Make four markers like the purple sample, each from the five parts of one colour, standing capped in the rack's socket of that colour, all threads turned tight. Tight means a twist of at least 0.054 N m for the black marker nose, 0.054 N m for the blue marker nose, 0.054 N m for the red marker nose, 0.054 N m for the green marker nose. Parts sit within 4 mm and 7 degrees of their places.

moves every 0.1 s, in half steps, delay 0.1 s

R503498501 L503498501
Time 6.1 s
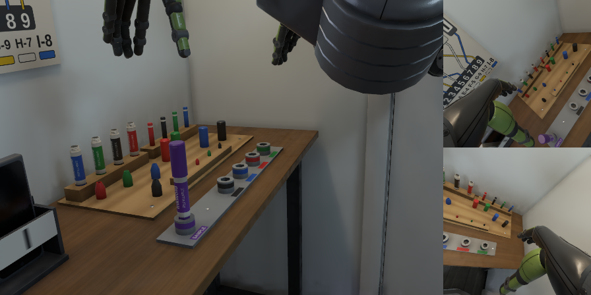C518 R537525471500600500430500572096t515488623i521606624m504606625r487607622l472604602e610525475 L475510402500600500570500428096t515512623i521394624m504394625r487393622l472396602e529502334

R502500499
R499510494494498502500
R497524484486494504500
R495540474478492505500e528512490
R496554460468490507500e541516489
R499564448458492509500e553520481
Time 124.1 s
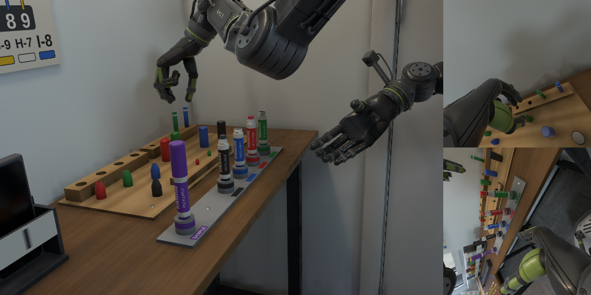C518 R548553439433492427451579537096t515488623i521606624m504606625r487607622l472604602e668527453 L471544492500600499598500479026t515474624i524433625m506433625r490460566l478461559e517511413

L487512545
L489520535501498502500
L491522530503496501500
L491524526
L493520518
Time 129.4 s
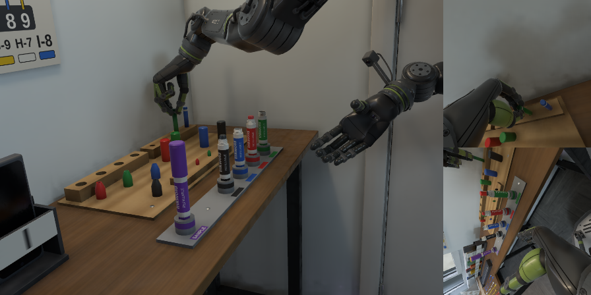C518 R548553439433492426451579537096t515488623i521606624m504606625r487607622l472604602e668527453 L466553505500600500599500483002t516462624i524443625m507446625r490458557l478459551e519503429

L501468497
L502466499
L502464499500502500500
L505462496500504500500
L515462489500506500500
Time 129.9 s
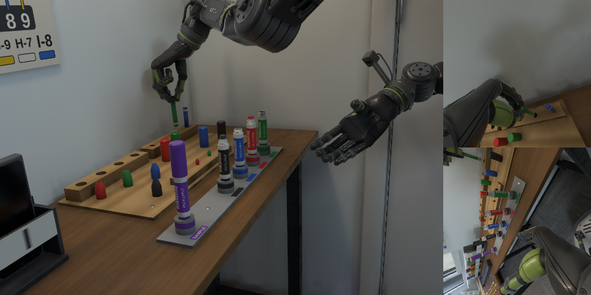C518 R548553439433492426451579537096t515488623i521606624m504606625r487607622l472604602e668527453 L466545505500600500598500482002t516462624i524443625m507446625r490457556l478459551e518502428

L525466483498506501500
L535470476498506501500
L545474472500506500500e498522466
L549476468500508500500
L553476466499508498500
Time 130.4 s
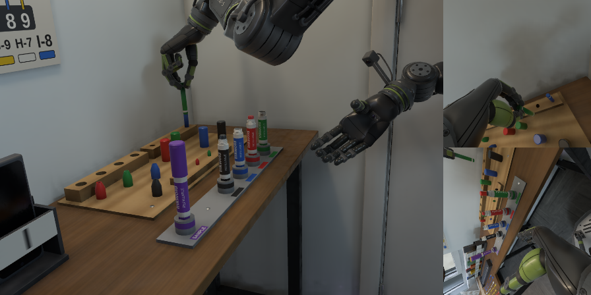C518 R548553439433492426451579537096t515488623i521606624m504606625r487607622l472604602e668527453 L475536498499600500597501475002t516462624i524443625m507446625r490457556l478459551e517508419

L557476465499508498500e501520467
L557474465500508500500e496514465
L556474463500508500500
L557474460499508498500
L559480461497510499500
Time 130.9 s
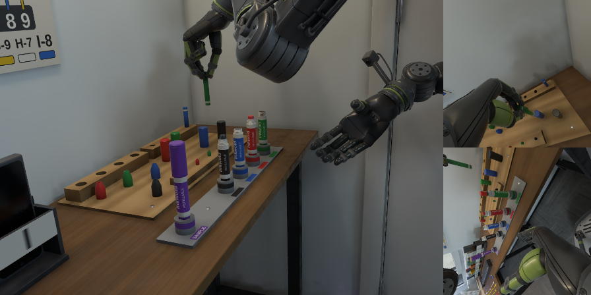C518 R548553439433492426451579537096t515488623i521606624m504606625r487607622l472604602e668527453 L489530489499600501595501469002t516462624i525443625m507446625r490457556l478459551e517512412

L559484461497510499500i498507497
L559488461499508498500
L559492461499506498500
L556496463500506500500
L551500467500508500500m499505498e509512474
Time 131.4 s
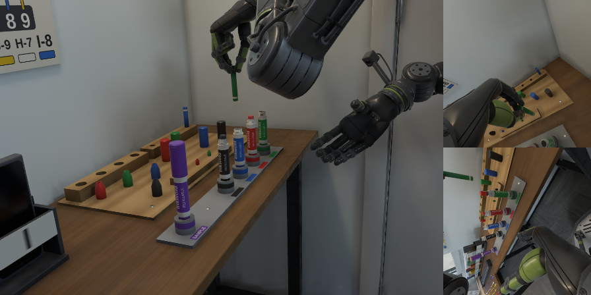C518 R548553439433492426451579537096t515488623i521606624m504606625r487607622l472604602e668527453 L505527479500600500592501462002t516462624i524443625m507447625r490457556l478459551e520517404

L546502469500508500500e505510476
L541506474497506499500e508510479
L534512479499504498500
L526516484500504500500
L514512492t501490497i498507498m500503499
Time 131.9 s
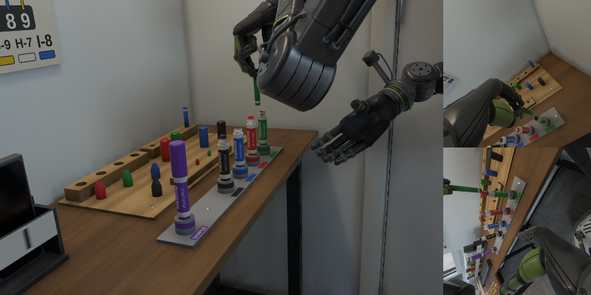C518 R549553439433492427451579537096t515488623i521606624m504606625r487607622l472604602e668527453 L516529471500600500590500456002t515462624i524443625m506447625r490457556l478459551e523521398

L506502498t501492497i498506498m500502499
hold
hold
hold
L502500499501500502500
L504502498502500504500
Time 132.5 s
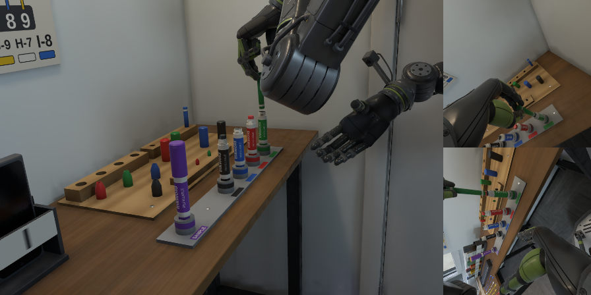C518 R549553439433492426451579537096t515488623i521606624m504606625r487607622l472604602e668527453 L517530471499600500590500456002t515462624i524443625m506447625r490457556l478459551e524521396

L506504498502500506500
L506502498502500506500
L504502498502500506500
L504502500502500506500
hold
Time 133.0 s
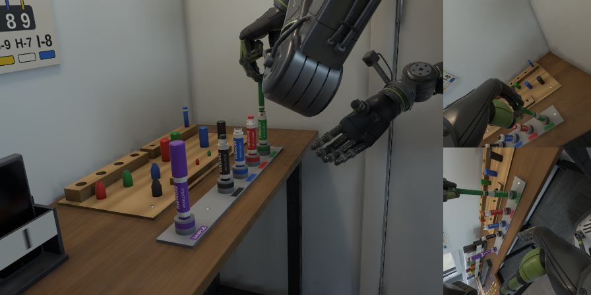C518 R549553439433492426451579537096t515488623i521606624m504606625r487607622l472604602e668527453 L518531470495600502589505456002t515462624i524443625m506447625r490457556l478459551e525522394

hold
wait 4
L502500499
L501504497
L501506497
L502506499
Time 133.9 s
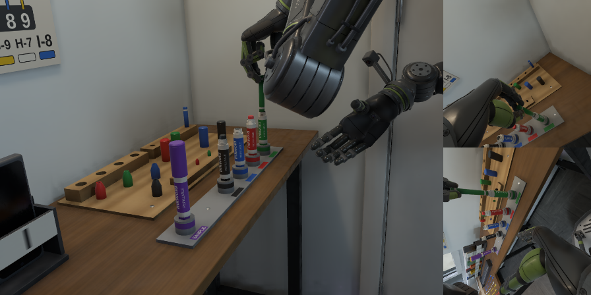C518 R549553439433492426451579537096t515488623i521606624m504606625r487607622l472604602e668527453 L518532470494600503589507456002t515462624i524443625m506447625r490457556l478459551e525522393

L502506499
L502508499
L502510499
L500510500
L500510500
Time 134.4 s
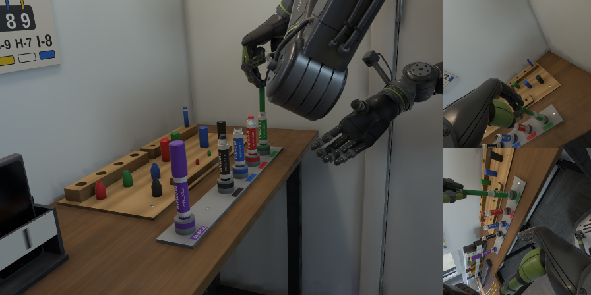C518 R549553439433492426451579537096t515488623i521606624m504606625r487607622l472604602e668527453 L518535470494600502589507456002t515462624i524443625m506447625r490457556l478459551e526523392

L503510501
L503510501
L502510499
L500510500
L500508500
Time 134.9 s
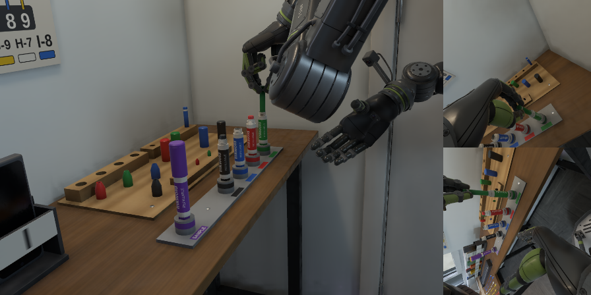C518 R549553439433492426451579537096t515488623i521606624m504606625r487607622l472604602e668527453 L518538470494600502589507456002t515462624i524443625m506447625r490457556l478459551e526523390

L500508500
L500510500
L500510500
L501508502
L501508502
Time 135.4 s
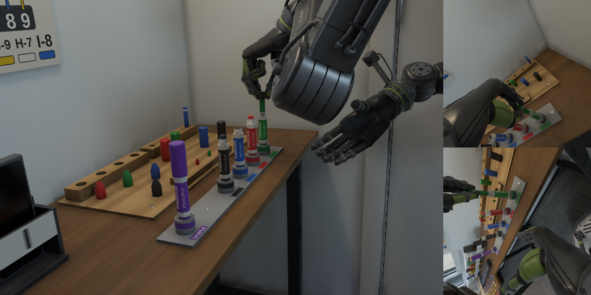C518 R549553439433492426451579537096t515488623i521606624m504606625r487607622l472604602e668527453 L518541470494600502589507456002t515462624i524443625m506447625r490457556l478459551e527524389

L500510500
L501510497
L502510499
L502510499
L502510499
